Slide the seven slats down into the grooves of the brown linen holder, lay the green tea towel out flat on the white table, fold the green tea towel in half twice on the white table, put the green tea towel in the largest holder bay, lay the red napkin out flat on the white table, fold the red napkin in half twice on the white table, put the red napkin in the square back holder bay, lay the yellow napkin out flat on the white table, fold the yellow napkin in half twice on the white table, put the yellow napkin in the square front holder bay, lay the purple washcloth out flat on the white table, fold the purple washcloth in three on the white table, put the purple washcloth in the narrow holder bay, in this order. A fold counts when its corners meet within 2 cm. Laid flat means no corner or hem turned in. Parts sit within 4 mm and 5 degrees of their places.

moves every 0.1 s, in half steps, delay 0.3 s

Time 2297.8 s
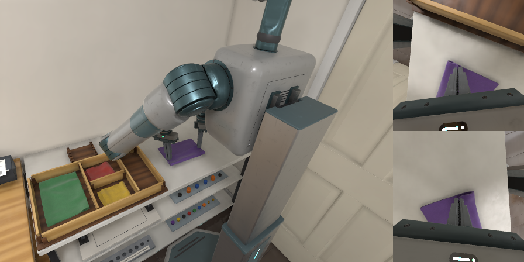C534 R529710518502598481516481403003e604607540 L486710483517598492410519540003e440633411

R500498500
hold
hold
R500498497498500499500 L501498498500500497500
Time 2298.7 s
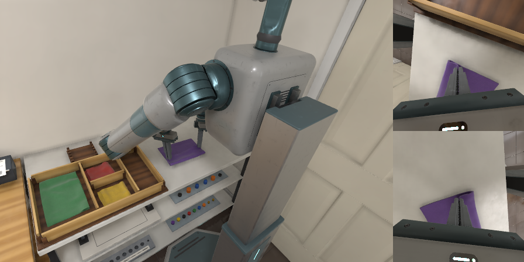C534 R529709518503598479516478404003e604607540 L486709483519598491411521541003e440633411

R500500503487500497500 L497500508493498487500
R500500503487500497500 L497500508495498486500
R500500503487502497500 L497500508495498486500
R500500503487502497500 L495500506495498486500
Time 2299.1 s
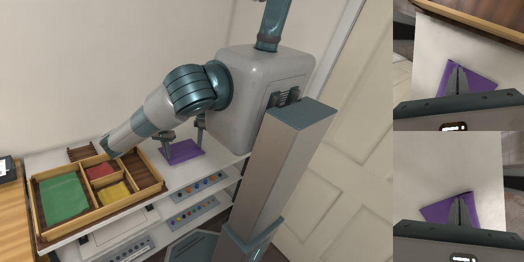C534 R529710519504596471514471406003e603607541 L485709485526596489412528539003e440632412

R502500501485502496500 L495498506494498485500
R499500502484502498500 L495500506494498485500
R499500502486502499500 L496500505494498488500
R499498502488502499500 L496500505494498488500
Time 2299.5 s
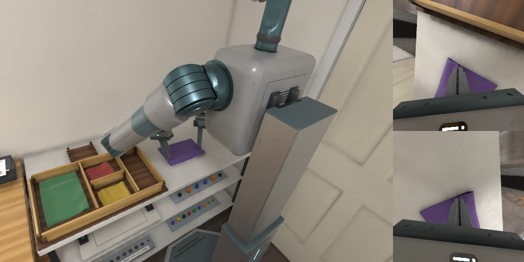C534 R529710519505593463513463408003e601607540 L485710486534593486414537537003e441632414

R502498501491500498500 L498498506
R502500501493500500500 L498498503498500493500
R501500498496500499500 L500498500498500496500
hold
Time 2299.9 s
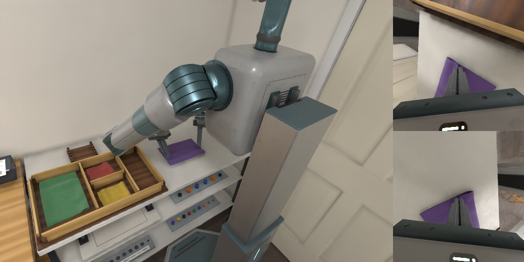C534 R529710520506590456512456411003e600609540 L484710488541590483417544534003e442632416

hold
hold
L498498499
hold
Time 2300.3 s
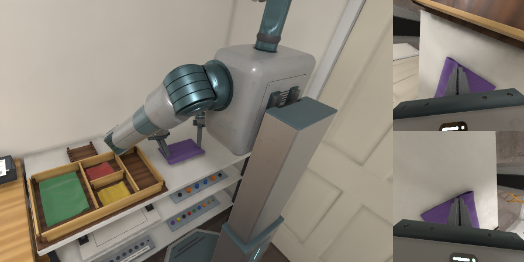C534 R529711520506588454512453412003e599609539 L484710488543588482418547534003e443631417

L497498500500500497500
L497500500
L496500502498500496500
L496502502
L498500503498500496500
R501496496500500500515 L499500502500500497515
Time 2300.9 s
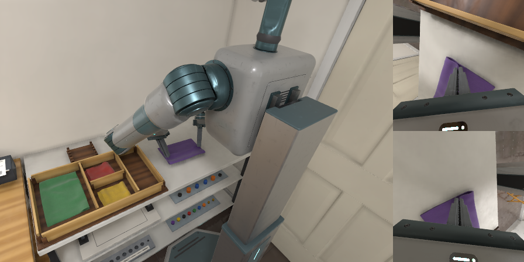C534 R529711520506588454512453412003e599609539 L483710488544588482419547533003e443631418

R502494494500500500506 L503496500500500497506
R502494491500500500507 L505496496
R502494491 L506494495500500500507
R502494491500500500505 L506494495500500500511
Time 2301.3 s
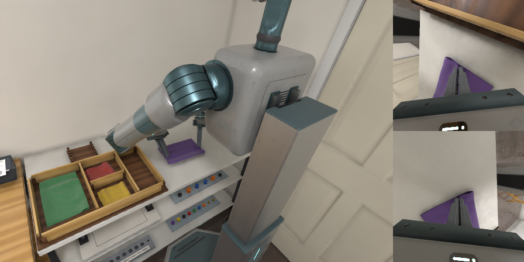C534 R529711520506588454512453412007e599609539 L483711489546587481419549533017e443631419

R502492494 L504492495
R500492497 L500492497
R498490506 L492492501
R497490513 L485490503
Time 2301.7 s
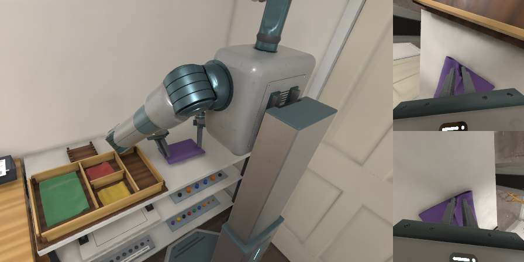C534 R530710519506588454512453412019e599609540 L484710489546587481420550533019e443631419

R497490520 L480490507
R497488523 L478488509
R497484523 L478484509
R497478520 L478478509e488480516
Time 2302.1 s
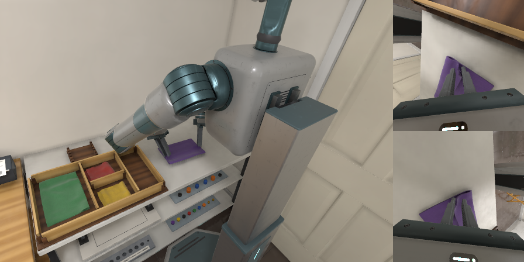C534 R529709520506588454512453412019e600609540 L483709489546587481420550533019e443631419

R497470518 L481472505
R499466514 L482466504
R498468509 L487468500
R499472504 L492474501
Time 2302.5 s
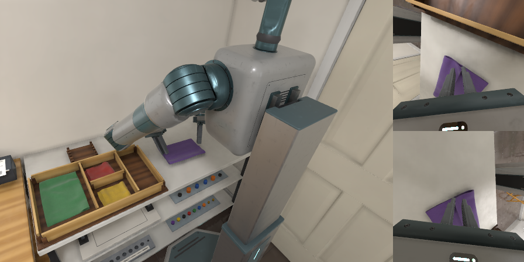C534 R529707524506588453512453412019e599607541 L479707491546587481420550533019e442629421

R499482502 L496484499
hold
L500496497
hold
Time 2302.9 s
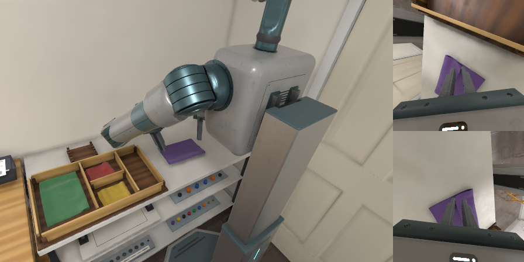C534 R529702526506588454512453412019e600605542 L477702492546587481420550533019e439626421

hold
R497500500503502500505 L499500502502502504505
R494504508507502500504 L494502508504502508504
R488508516513500503500 L491506518507500513500
R482512524519500502503e482492504 L485512526508500519503
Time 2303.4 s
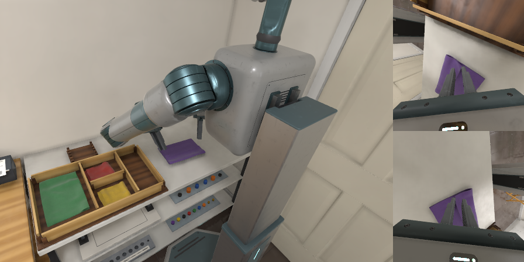C534 R528701527506588454512453412019e600604542 L476701492546587481420550533019e439626421

R475514529523500503500 L483514532510500523500
R473516532528500503505 L480516535512500527503
R472514534529500505500 L479516537514500528500
R472514534529500505503 L479514537514500528500
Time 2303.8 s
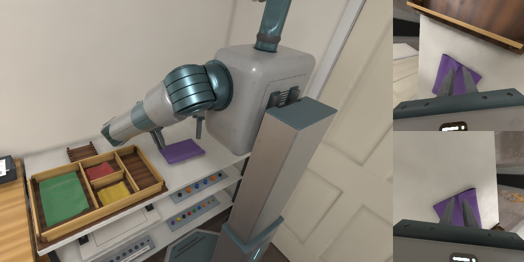C534 R527702529505591459512459410023e599604542 L475702495540590483417544535026e439625422

R470514535528500503500 L479514537514500528500
R473516535528500503500 L479514537512500527504
R476516532525500504500 L479516534511500526500
R479516527523500503500 L483516529510500523500
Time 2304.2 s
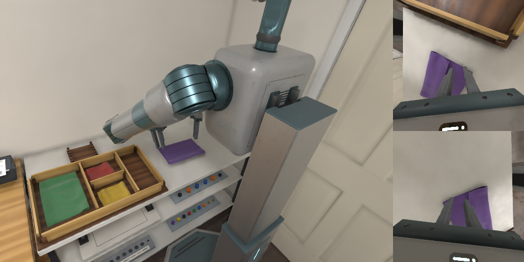C534 R522705535503596474512473404031e596603543 L471705501526596489411528537029e440624425

R485516519516500502500 L490516520508500516500
R490516510512500501505 L494516511504500511500
R495516504 L498516503
R498516499503500500497 L498516499
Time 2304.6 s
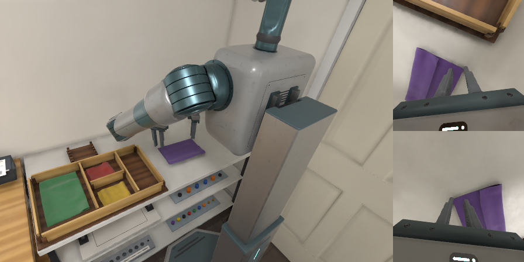C534 R518708541501599488513488402031e593603543 L468708507511599495408512538033e442624429

R501518498 L500516497
R501518498 L500516497503500500503
R500516497 L502516497
R500512497499500502494 L502514497501500498492
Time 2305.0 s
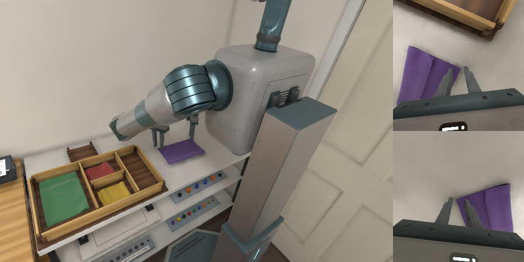C534 R516711543501600492513492401034e591605542 L467711509506600497408507538033e444624430

R499508494 L504508495
R500504493497500500496 L505504496498500499496
R502502491 L506502495498500499500
R502502491497500500496 L505502496498500496496
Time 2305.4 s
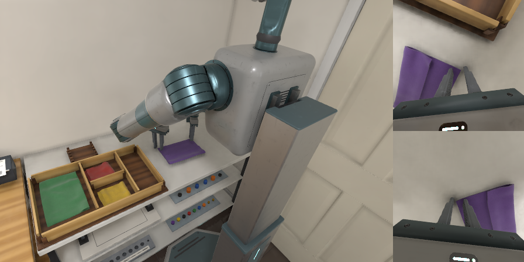C534 R516714543501600492513492401028e591607541 L467714509507600497408507538028e445626429

R502502491 L506502495
R502502491498500499496 L506502495500500497496
R501502488498500499500
R501502488498500499495 L505502494500500500495
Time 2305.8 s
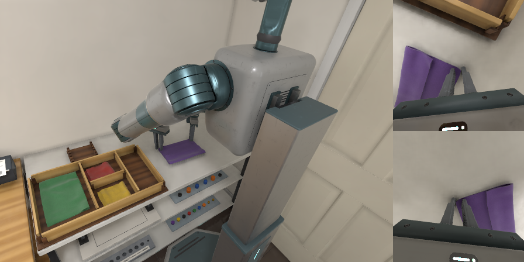C534 R516715542500600491513491401020e591607540 L468715509508600497408509539020e446626430

R501504488 L505502494
R503504490500500500497 L505502494500500500497
R501504488 L505502494
R503504490 L505502494
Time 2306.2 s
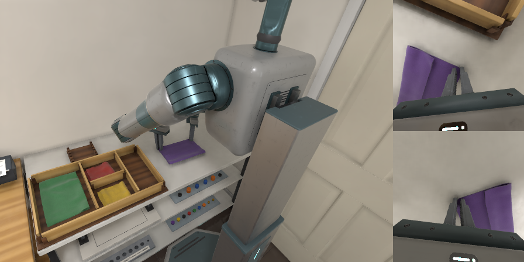C534 R516714541501599490513490401011e591607540 L469715508509600496408510539011e446626430

hold
L504502495
hold
R502504494498500499497 L501502496500500500497
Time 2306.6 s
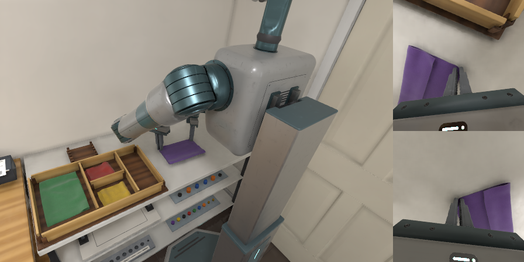C534 R516714540501599490513490401006e591607540 L470715508509600497408510539007e446626429

hold
R502504494 L501504496
R502504494500500500503 L501504496500500500504
R502504494500500500495 L501504496499500502495
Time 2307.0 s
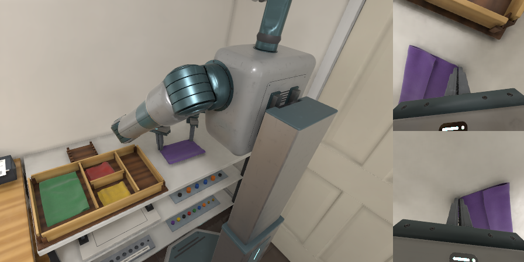C534 R517714540501599490513490401003e591607540 L470714508509600497408510539003e446626429

hold
hold
hold
hold
